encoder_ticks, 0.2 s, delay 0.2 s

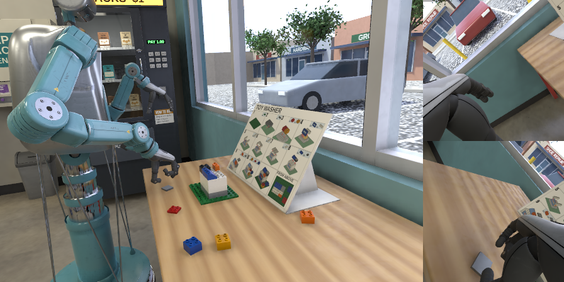R joints -33 48 -9 127 13 -40 25, 274 -284 30, 0 0 -100, 96 29 0, 26, tips 16 19 106, 16 77 108, 7 44 74. L joints 18 -7 -27 137 -19 -115 14, 396 104 242, 0 0 -100, -100 0 0, 96, tips 15 12 123, 21 -106 124, 4 -106 125. Torso joints 318. Base. Camera 24 -1159 385, 44 87 -24, 88 -47 -7
1671,2592,1949,3498,2200,1589,2335,26,16,19,106,16,77,108,7,44,74,2254,1971,1741,3606,1836,738,2210,96,15,12,123,21,-106,124,4,-106,125,318,0,0,2048

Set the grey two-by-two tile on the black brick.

1680,2574,1934,3468,2188,1608,2327,24,16,22,106,16,74,108,6,44,73,2254,1972,1741,3606,1835,738,2210,96,15,12,123,21,-106,124,4,-106,125,318,0,0,2048
